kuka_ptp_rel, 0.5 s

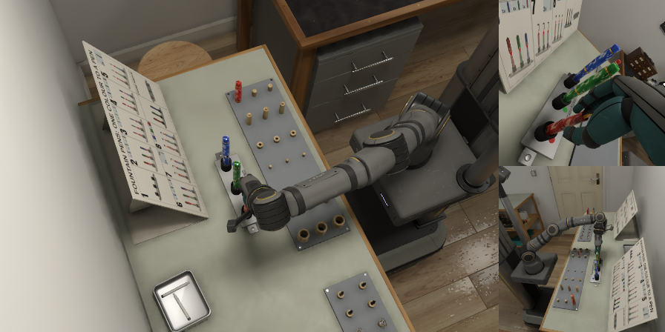R joints -33 55 -48 38 1 104 97, 563 49 965, 0 0 -100, -14 -99 0, 21, tips 13 22 104, 17 56 105, 3 56 105. Torso joints 434. Base. Camera 776 476 2148, -19 -39 -90, -92 38 3

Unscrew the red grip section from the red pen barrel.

GRIP(9.5)
SET_thumb({thumb_x 0.0, thumb_y 6.4, thumb_z 0.0})
SET_index({index_x 0.0, index_y -8.2, index_z 0.1})
SET_middle({middle_x 0.0, middle_y -6.2, middle_z 0.0})
